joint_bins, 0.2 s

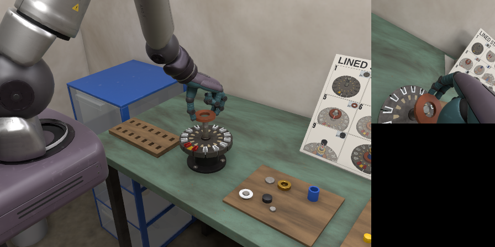R joints 23 38 29 122 62 -30 -52, 512 -13 164, 0 0 -100, 94 -35 0, 52, tips 15 11 124, 24 78 125, 6 78 125, -10 42 56, -22 41 51. Torso joints 826. Base. Camera -128 -538 592, 64 60 -48, 66 -75 -6

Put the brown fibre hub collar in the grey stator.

128 131 128 127 126 127 129 99 128 128 128 128 128 128 128 128 128 128 128 128 128 128 128 128 128 128 128
